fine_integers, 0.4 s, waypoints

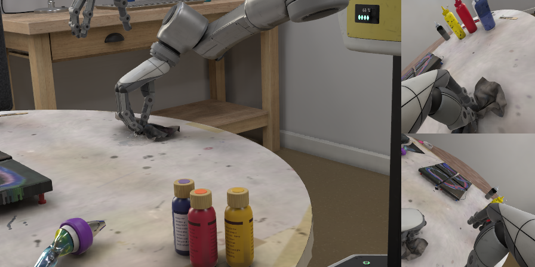R 548 -439 213, 0 0 -100, 100 0 0, 104, tips 9 -10 133, 25 112 135, 7 113 135, -11 113 131. L 567 -305 18, 0 0 -100, -93 37 0, 0, tips 17 -42 134, 27 -55 136, 5 -53 136, -11 -52 131. Camera 1280 833 357, -59 -76 -26, -78 62 -5
54782,-43915,21280,-22185,-22203,9,10370,876,-994,13308,2491,11222,13493,654,11266,13535,-1140,11306,13135,56719,-30496,1790,-17622,25991,20,0,1718,-4247,13449,2658,-5526,13609,524,-5284,13583,-1093,-5179,13142

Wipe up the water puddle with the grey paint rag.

54794,-43893,21283,-22198,-22213,10,10370,877,-993,13309,2491,11221,13493,655,11266,13535,-1140,11305,13136,55058,-29582,1763,-17618,26007,44,21,2012,-6918,12262,2138,-3837,12881,539,-4364,13075,-1094,-5173,13142
